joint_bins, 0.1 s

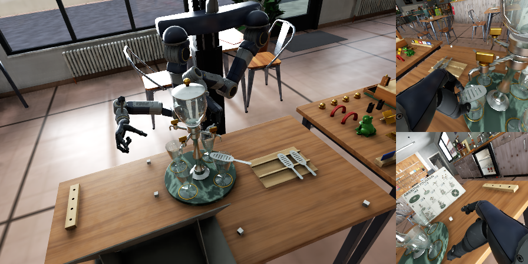R joints 51 17 41 92 62 -98 -1, 342 -507 120, 71 59 -37, 64 -77 0, 96, tips 15 -11 124, 24 104 125, 6 104 125, -10 40 66, -22 39 59. L joints -69 48 10 73 -53 -101 97, 444 -189 160, 34 -30 -89, -69 -72 -2, 19, tips 15 -22 125, 15 -68 125, 7 -44 65, -10 -42 58, -22 -41 52. Torso joints 480. Base. Camera 1218 -422 765, -78 18 -61, 30 95 -10

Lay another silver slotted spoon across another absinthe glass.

128 128 128 128 128 128 128 255 128 128 128 128 128 128 128 128 128 128 128 128 128 128 128 129 128 129 126 129 130 130 12 128 128 128 128 128 128 128 128 128 128 128 128 128 128 128 128 128 128 128
